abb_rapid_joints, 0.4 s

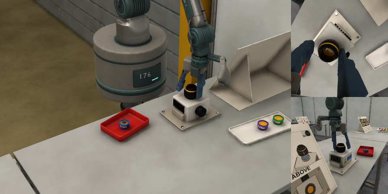R joints -3 32 117 -1 32 64, 509 22 108, 0 -1 -100, 87 50 0, 68. Torso joints 255. Base. Camera 1738 -910 1082, -73 42 -54, 50 86 -1
MoveAbsJ [-2.8,31.6,116.6,-0.7,31.7,63.7], vmax, fine, tool0;
g_MoveTo 68.0;
Set_torso [255.0];
Set_base [0.0,0.0,0.0];

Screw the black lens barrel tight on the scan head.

MoveAbsJ [-3.6,31.1,117.8,0.0,31.0,47.2], vmax, fine, tool0;
Set_base [0.0,-0.1,0.0];
